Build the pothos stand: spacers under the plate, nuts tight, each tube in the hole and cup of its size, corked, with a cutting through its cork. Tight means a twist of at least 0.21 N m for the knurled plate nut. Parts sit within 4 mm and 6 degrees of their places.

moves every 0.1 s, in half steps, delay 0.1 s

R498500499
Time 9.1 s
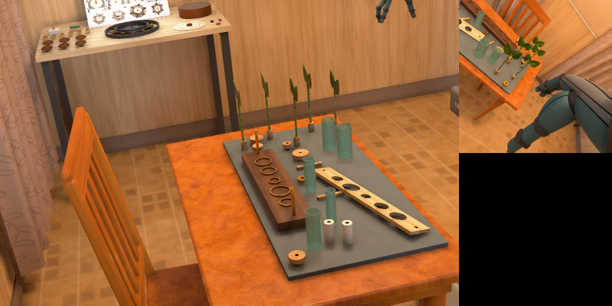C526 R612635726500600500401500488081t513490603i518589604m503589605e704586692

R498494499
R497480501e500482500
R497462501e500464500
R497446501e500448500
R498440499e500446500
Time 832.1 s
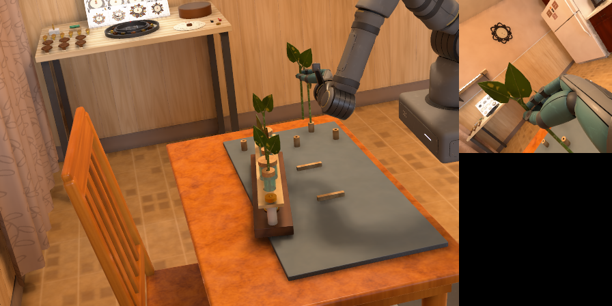C526 R530643642428504569570503572003t513530604i518545605m503546605e585581617

R458500435496476501500
R460498435496476501500
R463498440496478501500
R462498444496480501500
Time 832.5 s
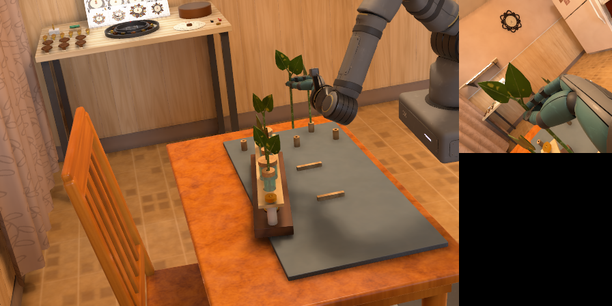C526 R523643630419505559559505581003t513530604i518545605m503546605e585583614

R461500457496484499500
R457502472498488498500
R459502490498492498500
R460504504
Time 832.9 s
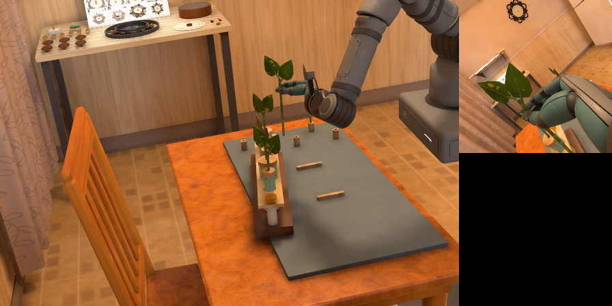C526 R516643622415507551552506585003t513530604i518545605m503546605e584585611

R464506512
R464508514
R468508513
R472504512
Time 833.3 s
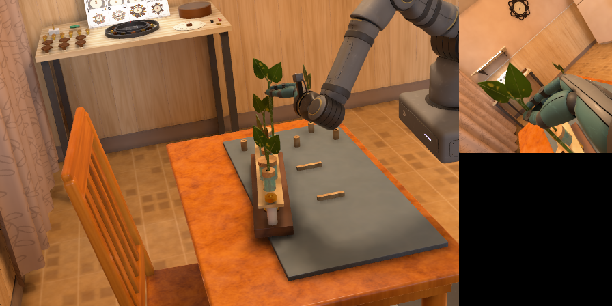C526 R509644624414507550551506586003t513530604i518545605m503546605e582587611

R481502508
R487500507
hold
hold
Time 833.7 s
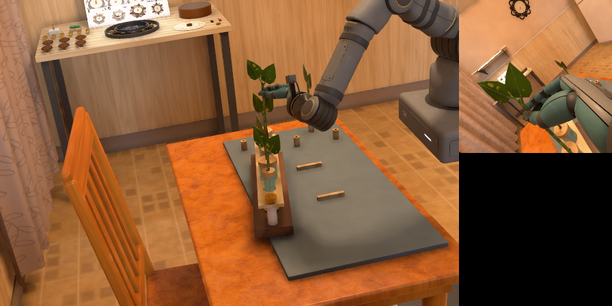C526 R506645625414507550551506586003t513530604i518545605m503546605e580589612

hold
R500500502
R498500502502500500500
R499500504
R497502507504500501500
R496502509504500501500
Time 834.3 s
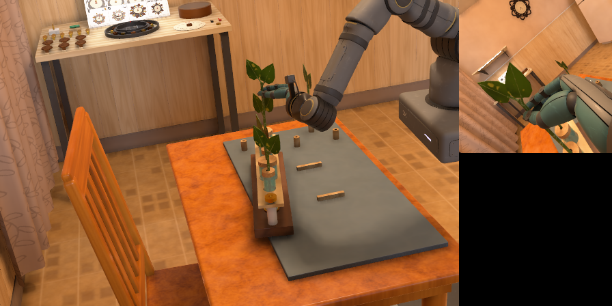C526 R506645625414507550551506586003t513530604i518545605m503546605e580590612

R495504507506500499500
R495502507
R497502505504500499500
hold
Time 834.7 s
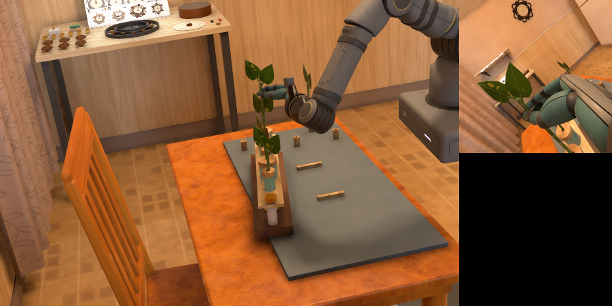C526 R505645626414506550551503586003t513530604i518545605m503546605e579591611

R500500502
hold
hold
hold
hold
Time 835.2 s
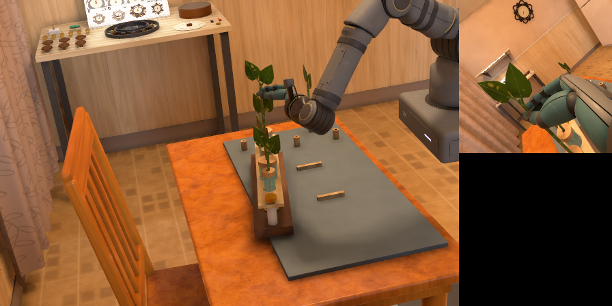C526 R505645626414505551551502586003t513530604i518545605m503546605e579591611

R502500502
hold
R500502502
R499504504
hold
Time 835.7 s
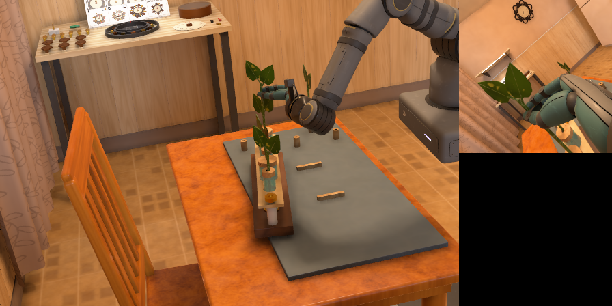C526 R505646626414505550551502586003t513530604i518545605m503546605e579591611

R499504506
R499504504
R497506505
R498506502
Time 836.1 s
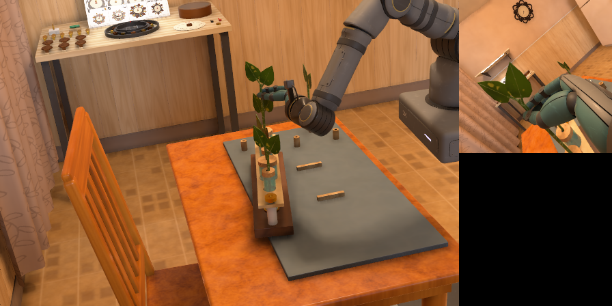C526 R505646627414505550551502586003t513530604i518545605m503546605e579591611

R498506502
R500504502
R500504502
hold
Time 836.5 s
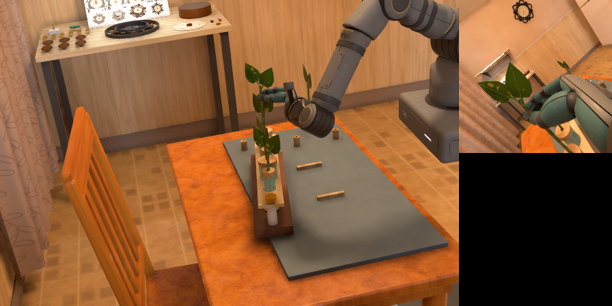C526 R505647627414505551551502586003t513530604i518545605m503546605e578592611

hold
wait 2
R500502502
R500506502
R500512502
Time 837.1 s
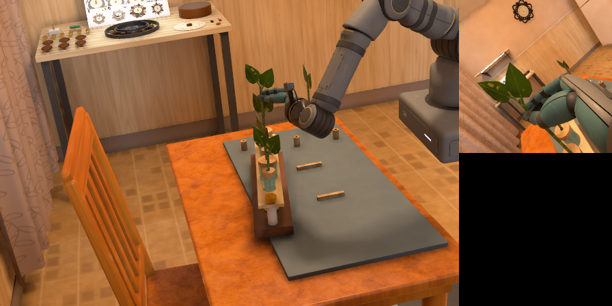C526 R505648627414505551551502586003t513530604i518545605m503546605e578592611

R498514502
R498516502
R498518502
R500522502
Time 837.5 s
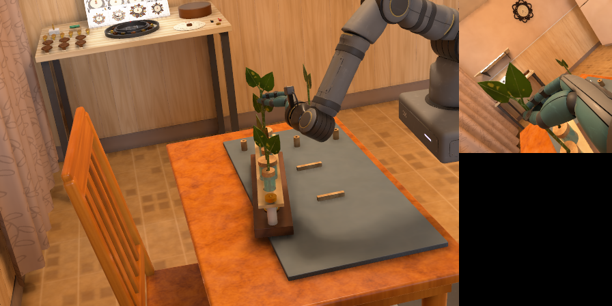C526 R505651627414505551551502586003t513530604i518545605m503546605e577594611

R498526500
R498530500
R498530500
R498530502
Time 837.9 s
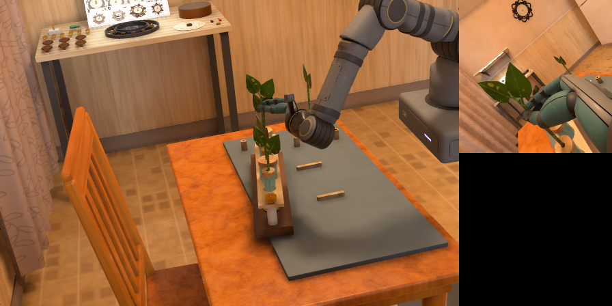C526 R505655627414505551551502586003t513530604i518545605m503546605e576597610

R500530502t499504499
R500532500
R502532500
R500532500t500504499
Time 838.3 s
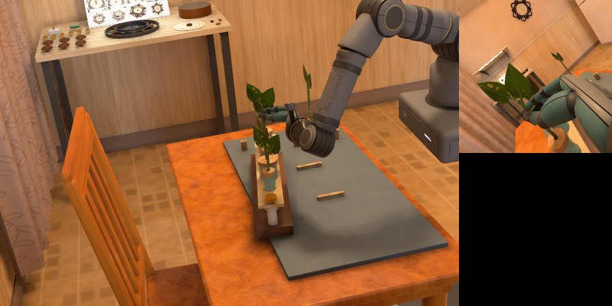C526 R505661627414505551551502586003t512530604i518545605m503546605e574601609

R500532500t501503499i500498499m500499500
R500534502
R500530502
R502524502t500504499
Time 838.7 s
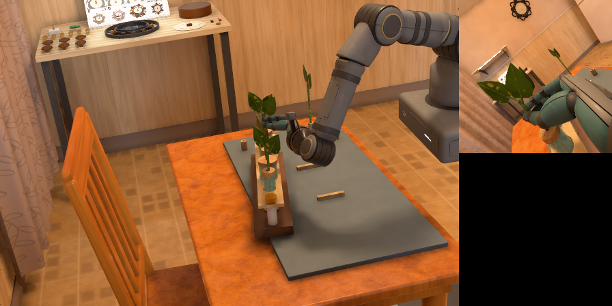C526 R505666627414505551551502586003t513530604i518545605m503546605e573605608

R502518500t500505498i499497499
R500514500m500498499
R498512500
R498510502i500496499
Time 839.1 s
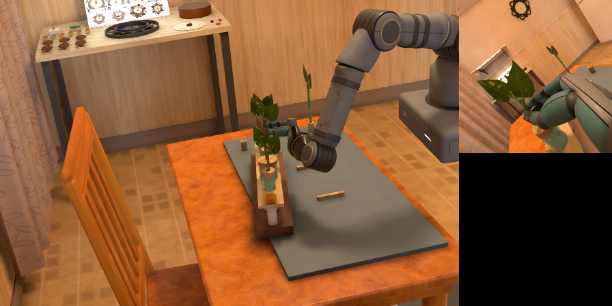C526 R505670627414505551551502586002t512531604i517545605m503546605e572608607

R498510502
hold
R500504502
R500500502
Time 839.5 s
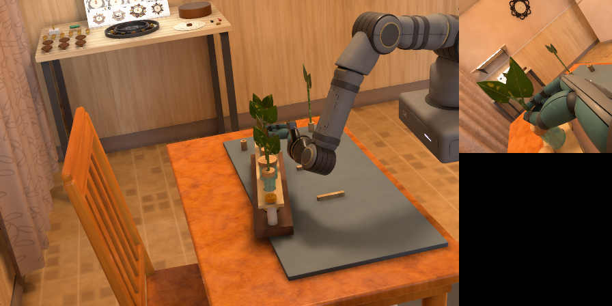C526 R505671627414505551551502586002t512530604i518545605m503546605e571609607

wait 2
Rt501504499i500498499
Rt500501500i500499500m500499500
Rt500499500i500501500m500501500
Rt500499500i500501500m500502500
Rt500498500i500502500m500502500
Rt500498500i500503500m500503500
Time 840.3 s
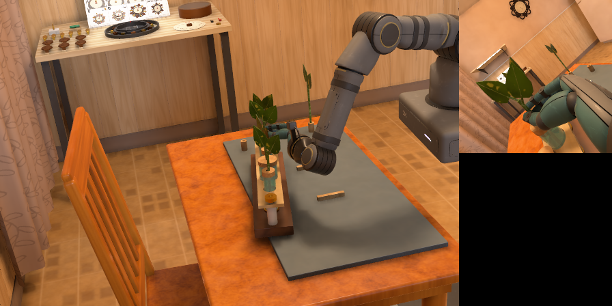C526 R505671627414505551551502586005t512529604i518546606m503547605e571609607

Rt500495500i500507500m500506500
Rt500496500i500508500m500506500
Ri500506500
hold
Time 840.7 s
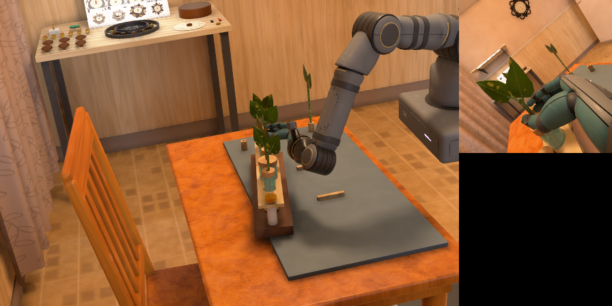C526 R505671627414505551551502586016t512525604i518553605m503553605e571609607

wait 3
R504500499
R509500496
R519500492
R528500488
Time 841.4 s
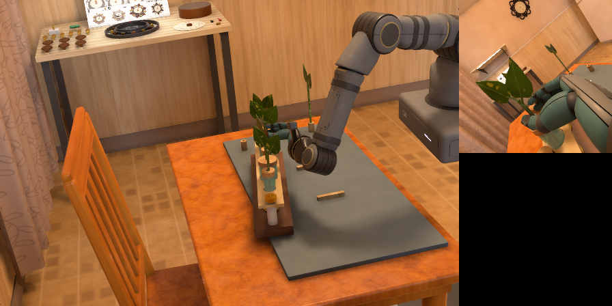C526 R505672626414505551551502586018t512524604i518555605m503554605e571609607

R539500482
R549500480
R558498484500502500500
R564498495500506500500
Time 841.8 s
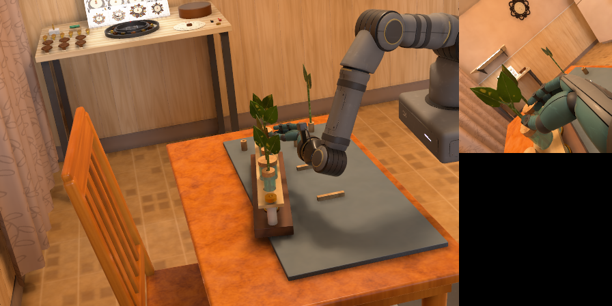C526 R512672624414505550550502586018t512524604i518555605m503554605e573607605

R570500514500510500500
R573504536500514500500
R569508555500520500500
R562508571500526500500
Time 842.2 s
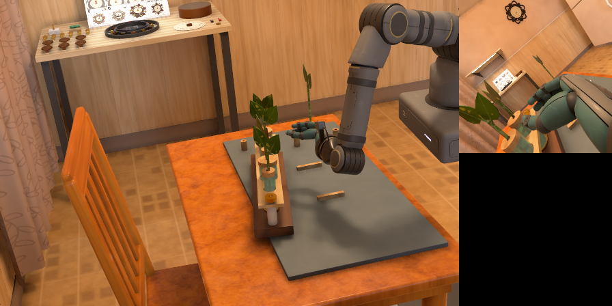C526 R523672625416505554554502584018t512524604i518555605m503554605e575603605

R551508581500534500500
R543508589502538500500
R536510595502542500500
R530512598502542500500
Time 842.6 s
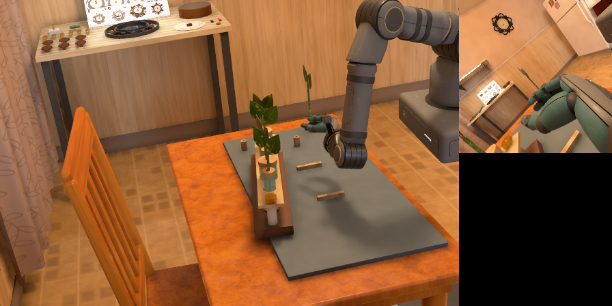C526 R534673638427505568568502573018t512524604i518555605m503554605e573602609

R526514599502544498500
R522516598502544498500
R520512598502540498500
R518508598500536500500
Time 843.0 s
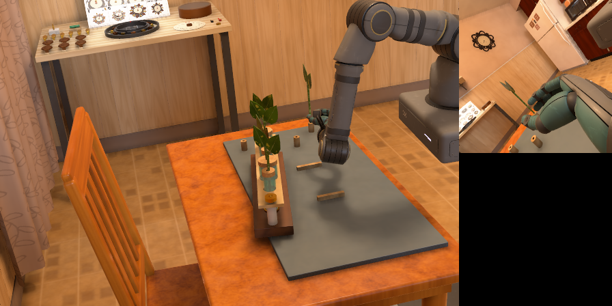C526 R539676655446504584584500554018t512524604i518555605m503554605e569605616

R517506601500530500500
R515506601500524500500
R510510600500518500500
R508510596500512500500
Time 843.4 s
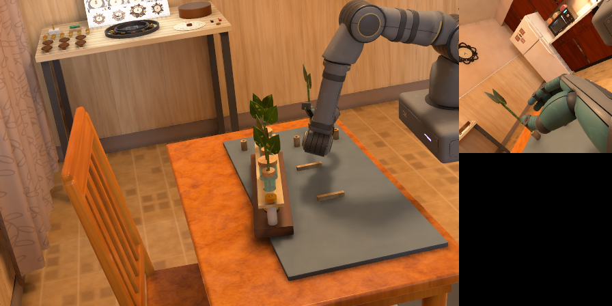C526 R543677673464504593593500536018t512524604i518555605m503554605e566607625

R502510591500508500500
R499508584500506498500
R494506573
R492502561498504500500
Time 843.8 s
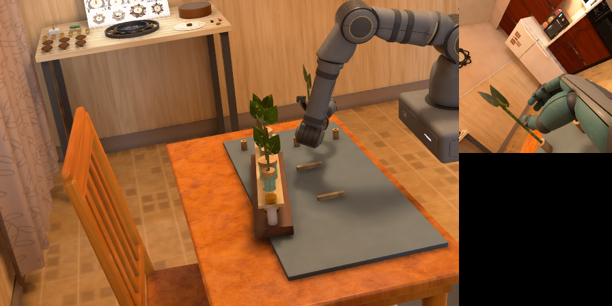C526 R544679689470503595595500530018t512524604i518555605m503554605e564609632

R490500551
R488498543
R489500535
R492498530
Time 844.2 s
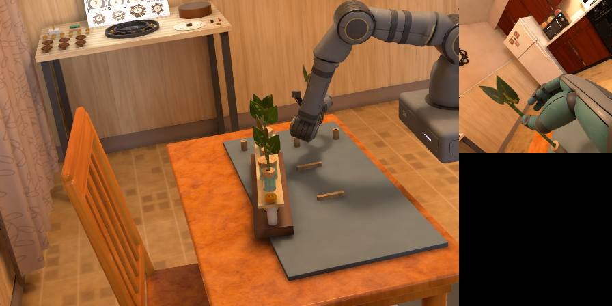C526 R542679699472504596596500528018t512524604i518555605m503554605e564610637

R494500522
R497500515
hold
hold
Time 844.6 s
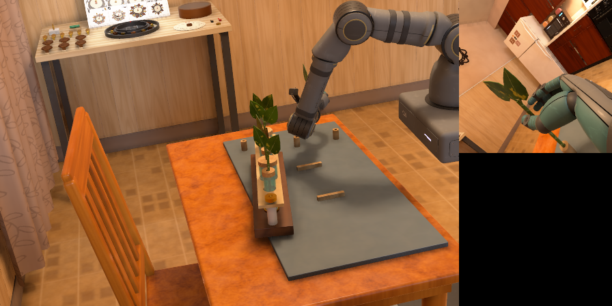C526 R541679703472504596596500528018t512524604i518555605m503554605e563611638

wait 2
R498498502
R499498504
R499500506
hold
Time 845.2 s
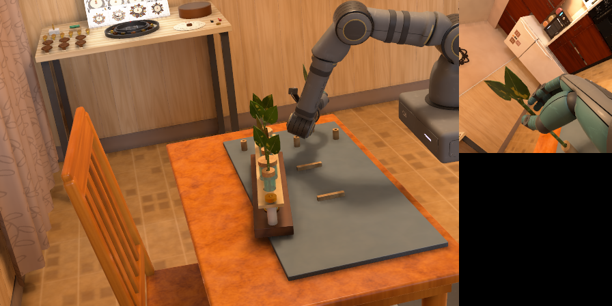C526 R541679704472504596596500528018t512524604i518555605m503554605e563611639

R499502504
hold
hold
hold
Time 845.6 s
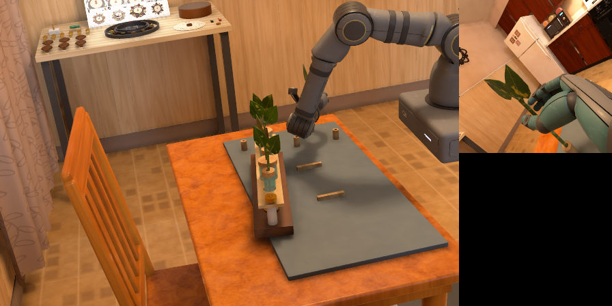C526 R541680704472504596596500528018t512524604i518555605m503554605e563612639

Rt500502500i500497500m500497500
Rt500504500i500494500m500495500
hold
Rt500504500i500495500m500495500
Rt500503500
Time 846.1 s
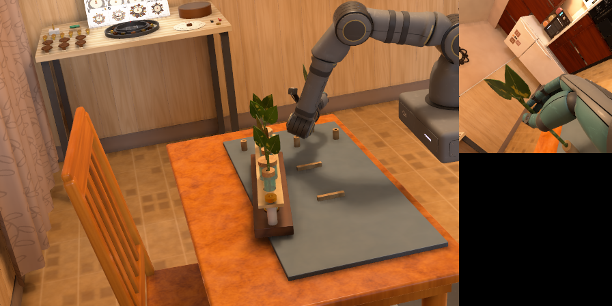C526 R541680704472504596596500528010t512527604i518550606m503550605e563612639

Rt500503500
Ri500497499
Rt501504498i499496498m500498499
Rt501504499i499495499
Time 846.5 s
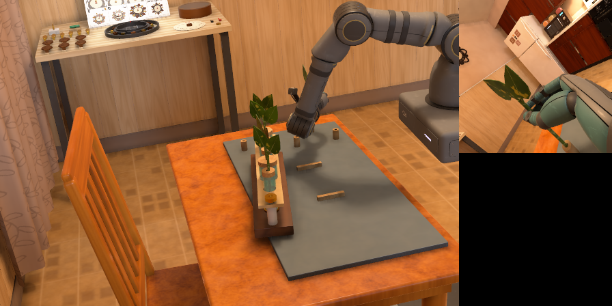C526 R541680704472504596596500528004t513530604i518546605m503547605e563612639

hold
hold
Rt500504499
Rm500498500
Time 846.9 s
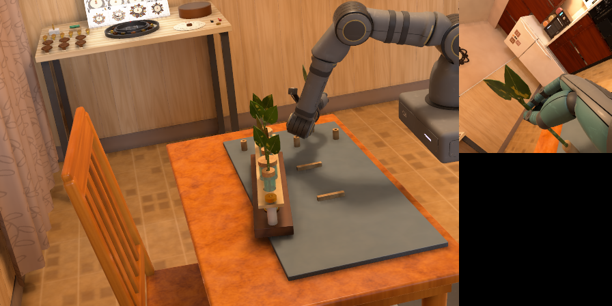C526 R541680704472504596596500528002t513531604i517545605m503546605e563612639

hold
Rt500503499i500498499m500499500
Rt500501500i500499500
Rt500499500i500501500m500501500
Rt500499500i500501500m500502500
Rt500498500i500502500m500503500
Rt500497500i500503500m500503500
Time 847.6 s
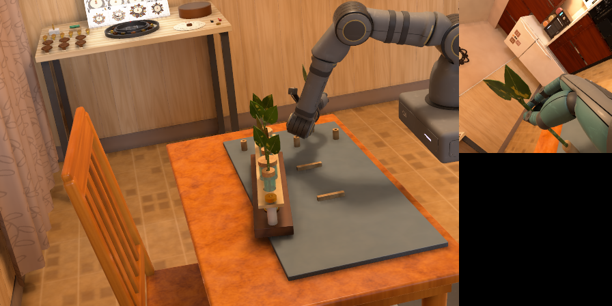C526 R541680704472504596596500528004t513530604i517546605m503547605e563612639

Ri500504500m500504500
Ri500505500
hold
hold
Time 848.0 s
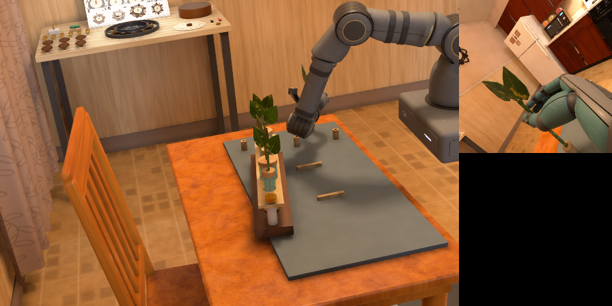C526 R541680704472504596596500528010t512527604i517550605m503551605e563612639

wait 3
R500498498
R499498496
hold
R500500498
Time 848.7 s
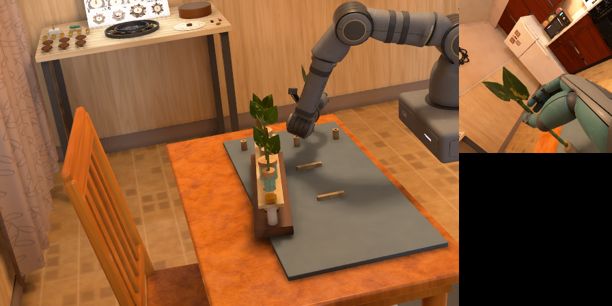C526 R541679704472504596596500528012t513527604i517552605m503552605e563611639

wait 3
R498500500
hold
R498500502
hold
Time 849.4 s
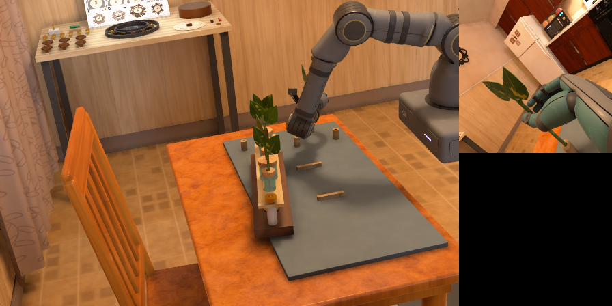C526 R540680704472504596596500528012t513527604i517552605m503552605e563612639

hold
hold
Rt500502500i500497500m500497500
Rt500504500i500495500m500495500
hold
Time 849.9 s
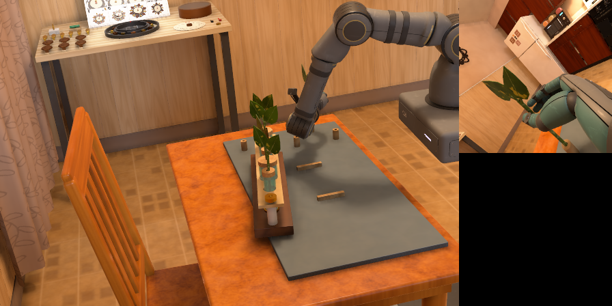C526 R540680704472504596596500528011t513527604i517551605m503551605e563612639

Ri500498499m500499499
Rt501505499i500496499m501498499
Ri500497499
hold
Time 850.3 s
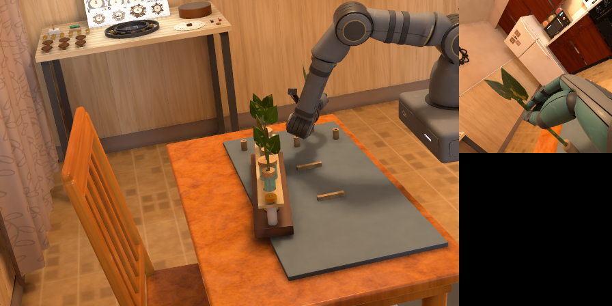C526 R540680704472504596596500528004t513531604i517547605m503548605e563612639

Rt500504499i500497499
hold
hold
R500496500
R500492500
